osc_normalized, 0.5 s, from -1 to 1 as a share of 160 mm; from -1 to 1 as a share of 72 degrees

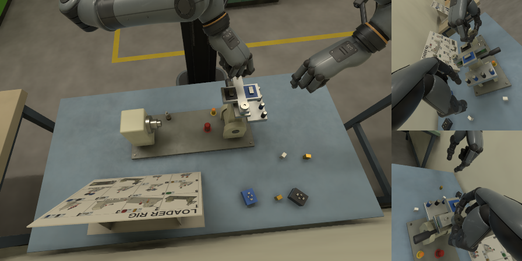R 511 48 295, -1 0 -100, 77 64 -1, 10, tips 18 28 108, 25 63 109, 6 45 64, -14 43 56. L 590 229 314, 0 0 -100, -26 97 0, 21, tips 17 -20 123, 26 -73 125, 6 -43 75, -13 -40 66. Base. Camera 881 -75 752, -40 -1 -92, 10 99 -5

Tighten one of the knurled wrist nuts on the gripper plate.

[0.008, 0.081, -0.096, 0.000, 0.000, 0.000, 1.00, 0.000, 0.000, 0.000, 0.000, 0.000, 0.000, 0.000, 0.000, 0.000, 0.000, 0.000, 0.000, 0.000, 0.000, 0.000, 0.000, 0.000, 0.000, 0.56, 0.000, 0.000, 0.000, 0.000, 0.000, 0.000, 0.000, 0.000, 0.000, 0.000, 0.000, 0.000, 0.000, 0.000, 0.000]
